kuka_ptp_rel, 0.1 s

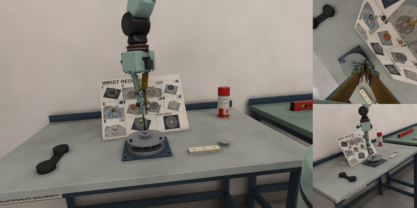R joints 55 33 114 0 34 167, 424 -560 151, 0 0 -100, -66 -75 0, 4. Torso joints 153. Base. Camera 428 221 367, -8 -97 -25, -99 9 -6

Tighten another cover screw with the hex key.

PTP_REL {A1 -0.03, A2 -0.02, A3 0.01, A4 0.01, A5 -0.04, A6 -8.40}
GRIP(0.0)
